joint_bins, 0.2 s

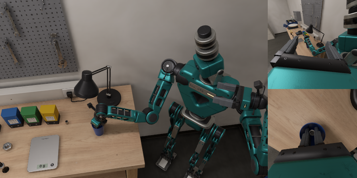R joints 48 -8 42 86 131 104 36, 481 -441 82, 2 -27 -96, -100 -6 0, 18. L joints 79 35 0 129 -71 81 15, 255 103 571, 23 -97 -12, -96 -21 -19, 94. Torso joints 272. Camera 971 207 1346, -51 -39 -76, -60 80 0

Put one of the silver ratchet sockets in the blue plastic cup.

128 130 135 123 134 126 127 0 128 128 128 128 128 128 128 255 128
